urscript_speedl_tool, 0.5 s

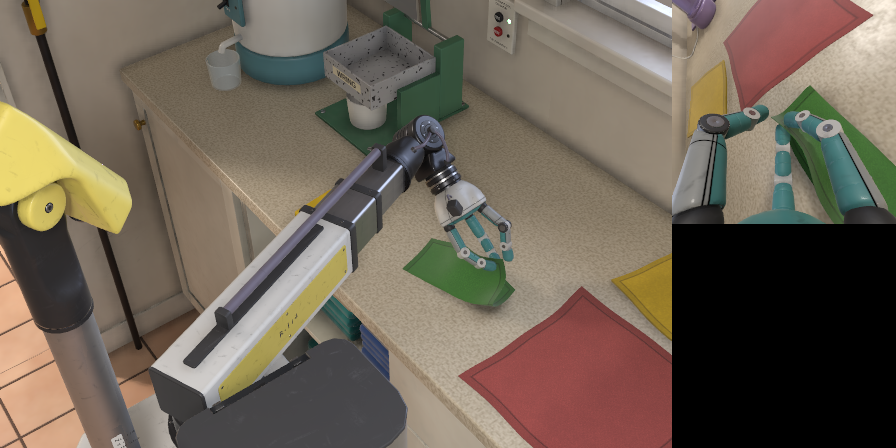R 204 1143 1139, 49 64 -60, -66 72 23, 15, tips 0 -28 147, 8 4 146, -8 3 146. Camera 2114, -4 67 74, 100 6 0

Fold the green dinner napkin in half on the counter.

speedl(in_tool([-0.043, 0.005, 0.050, -0.30, -0.02, -0.19]), a=5)
rq_move(234)
set_thumb([0.000, 0.000, 0.000])
set_index([0.000, 0.000, 0.000])
set_middle([0.000, 0.000, 0.000])
